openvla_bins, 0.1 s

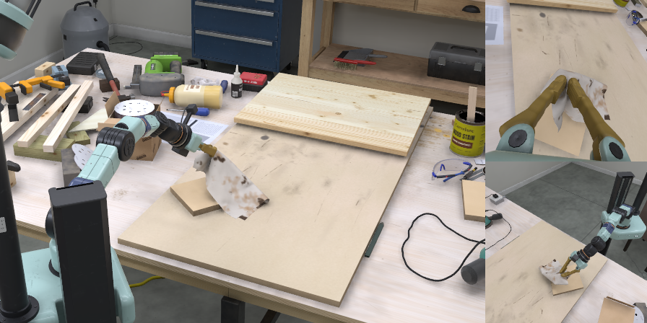R -93 -32 1980, 58 29 77, 68 36 -64, 3. Camera 1077, 2 -88 -48

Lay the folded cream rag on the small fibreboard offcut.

118 134 134 125 123 129 14
